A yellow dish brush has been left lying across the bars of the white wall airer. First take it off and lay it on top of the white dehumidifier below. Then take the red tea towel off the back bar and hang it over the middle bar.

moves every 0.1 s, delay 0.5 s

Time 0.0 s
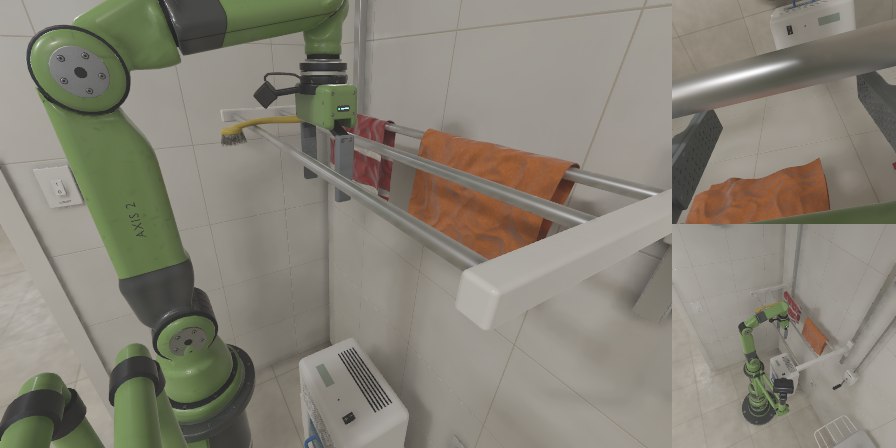C528 R498546361500600500453500588104

hold
R499495506501500499500
R496488516502500497500
R491479527503500495500
R486473535504500493460
R481469539505501492460
R478468540506501491465
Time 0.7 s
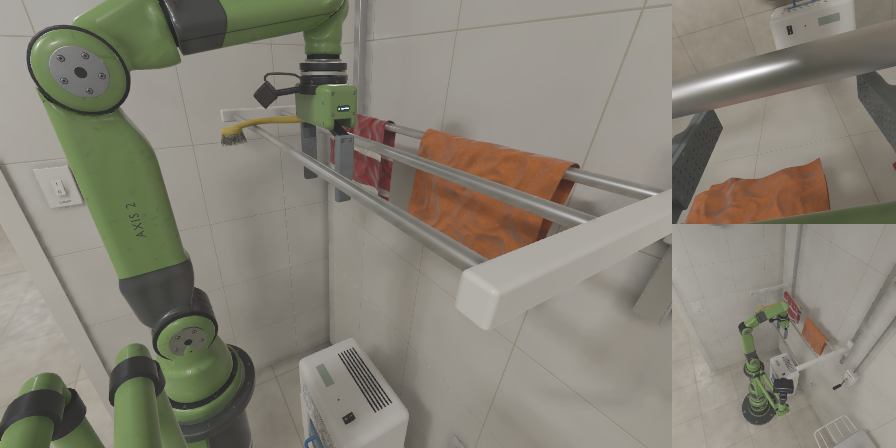C528 R498546361500600500453500588104

R477467540507501491500
R476467541508500491500
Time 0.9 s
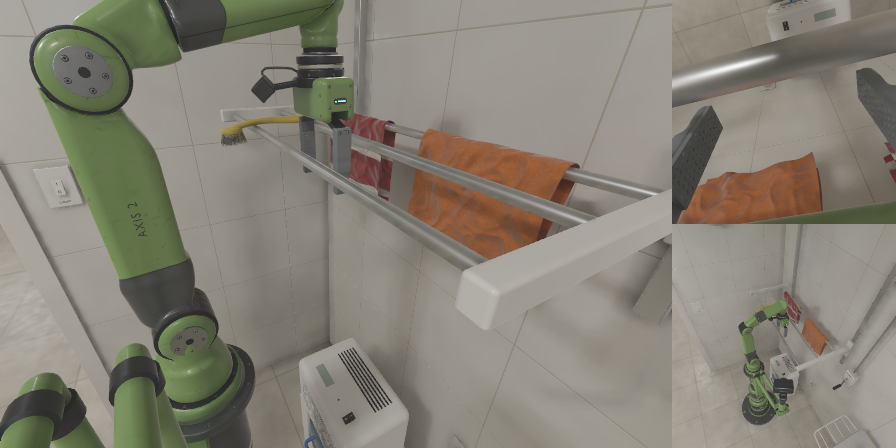C528 R497543365502600502453500588104

R476471542508500491500
R475475544508500491500
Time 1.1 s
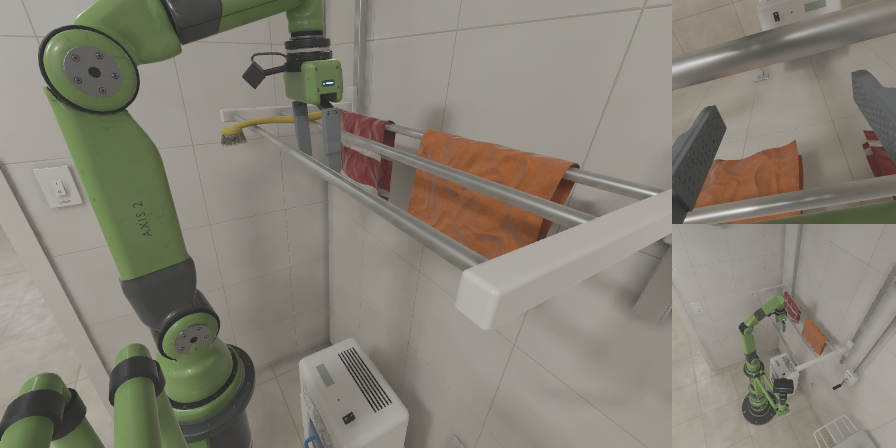C528 R494537372508600504453500588090

R475483546506501491500
R474491546504501491500
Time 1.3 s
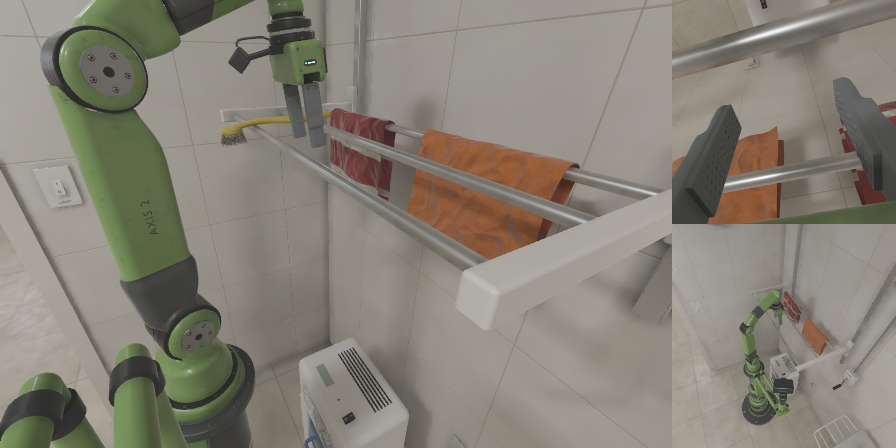C528 R489531380514599508454499589064

R477501541501501492500
R482506533500501494500
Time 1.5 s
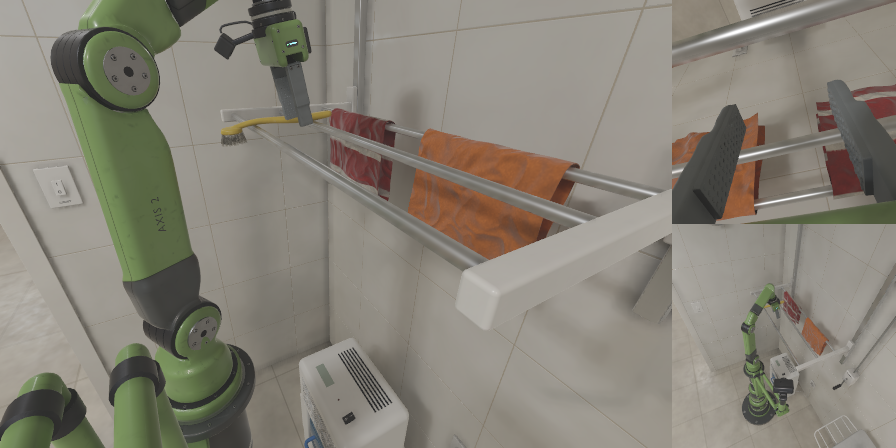C528 R485525388520597513454498589061

R489507521
R495504510500500498500
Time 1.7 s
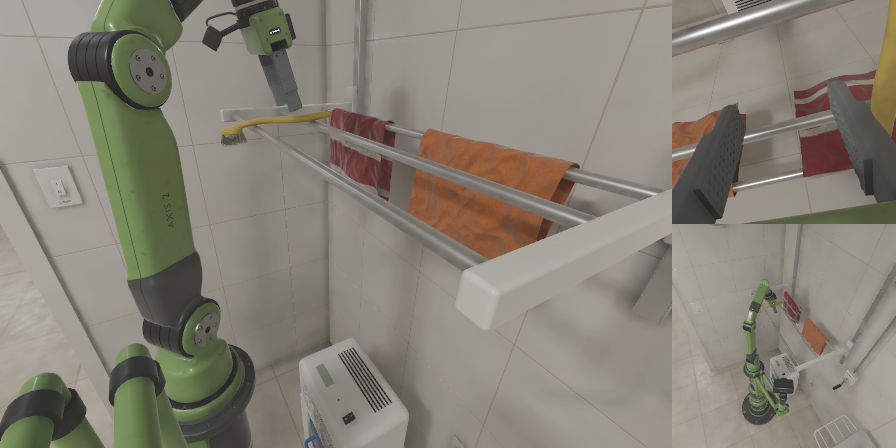C528 R480520397526595518454496589061

hold
hold
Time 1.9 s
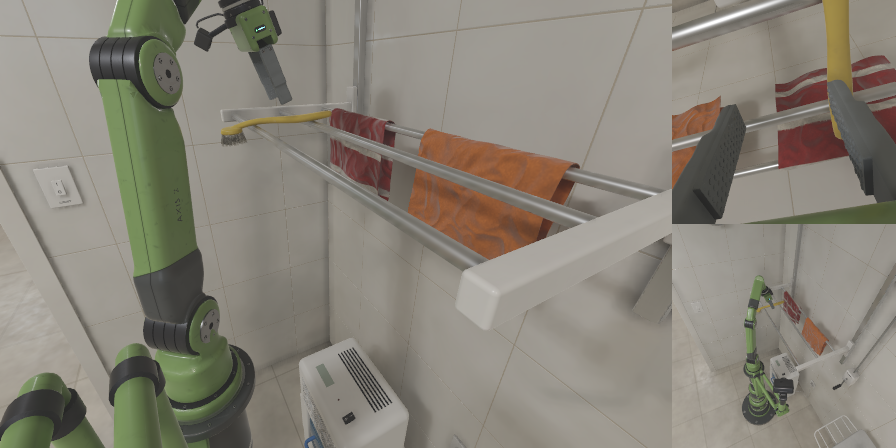C528 R475519405532593519455498589061

hold
hold
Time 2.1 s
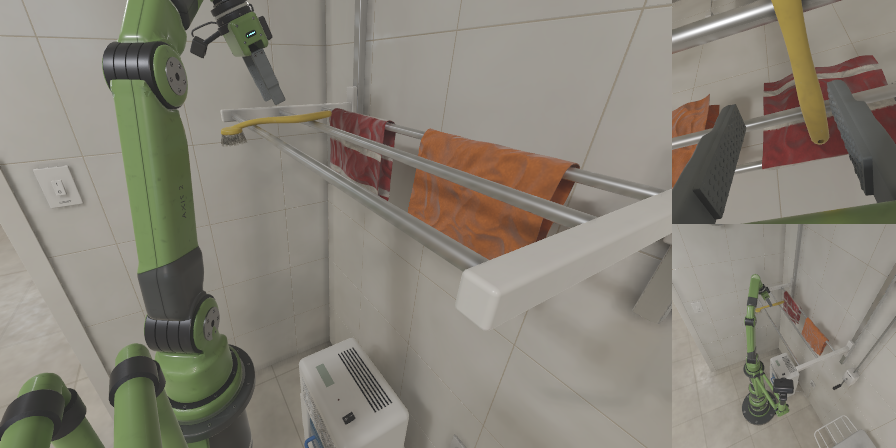C528 R472520411536592518455500589061

hold
R501500499
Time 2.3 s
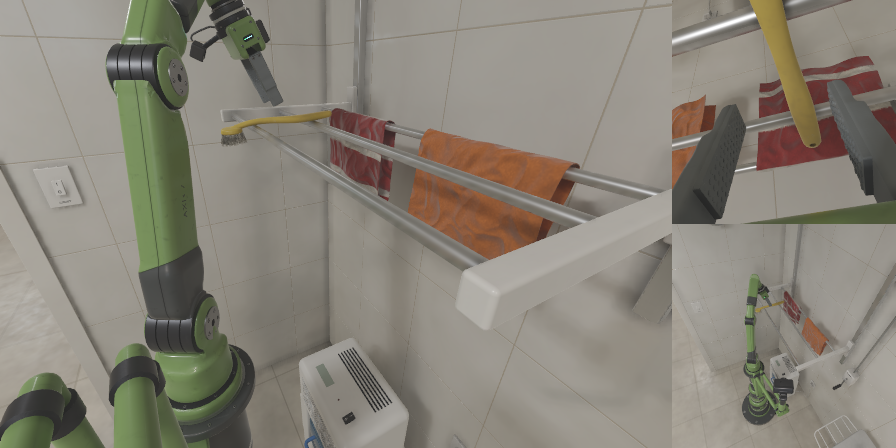C528 R471521413537591518455500589061

hold
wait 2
R503508504500499500486
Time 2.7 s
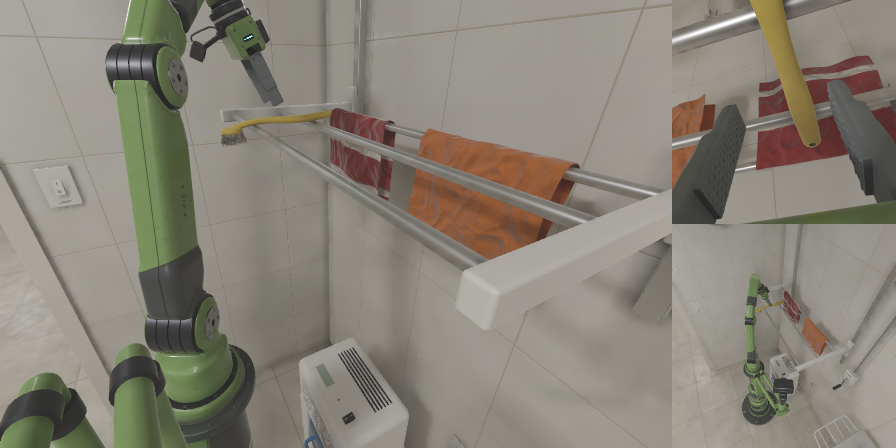C528 R471521413537591518455500589061

R505517507
R508524510500499500500
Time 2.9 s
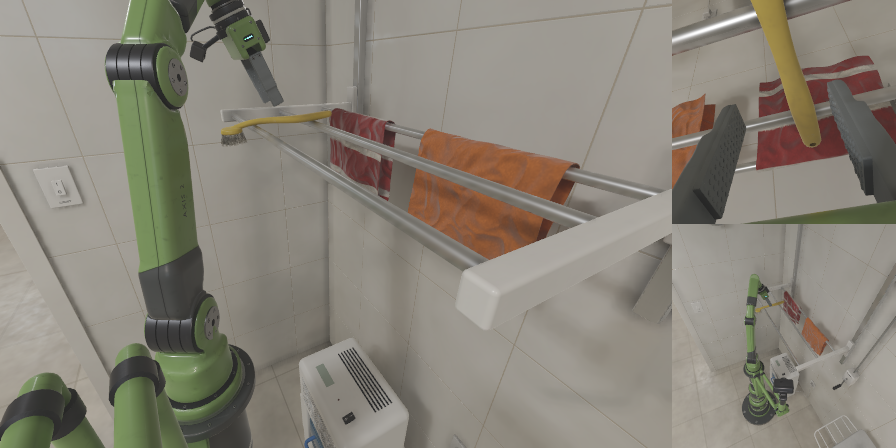C528 R471521412537591518455500589061

R507526509
R507523507500499501500
R506517504
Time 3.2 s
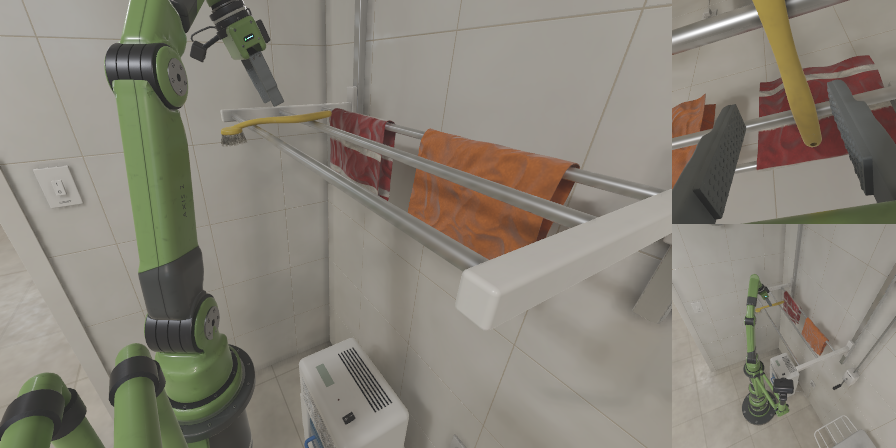C528 R471521412537591518455500589061

R504508502
hold
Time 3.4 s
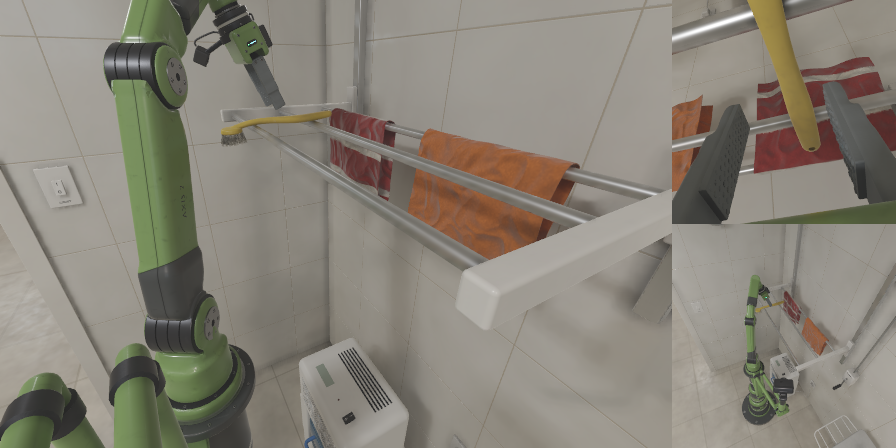C528 R472524414537591518454500589049

R500500500
R500500500500500500460
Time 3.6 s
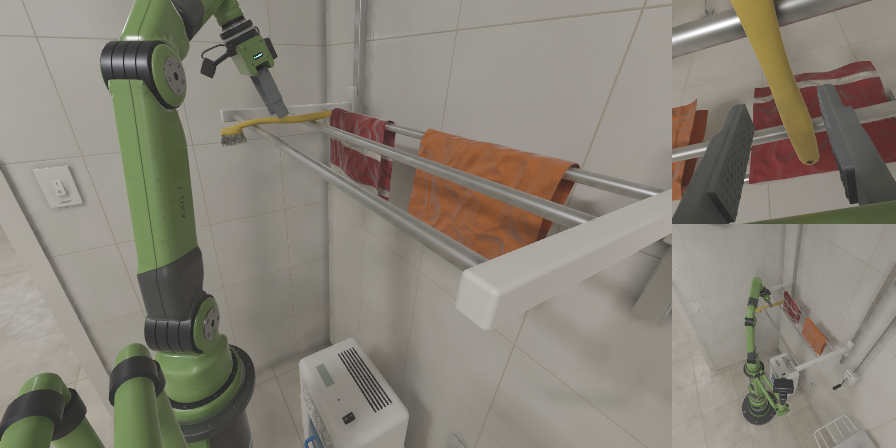C528 R474529416537591519454500589047

R500500500500500500460
R500500500500500500460
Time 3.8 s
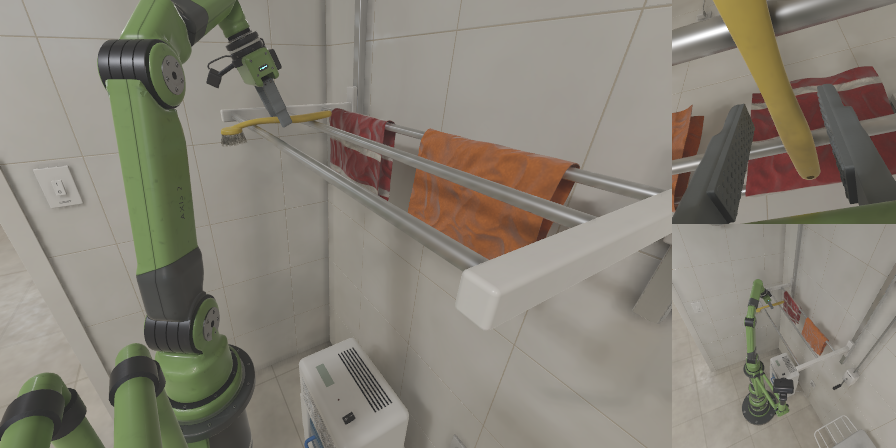C528 R475533417536592519453500588047

R500500500500500500464
hold
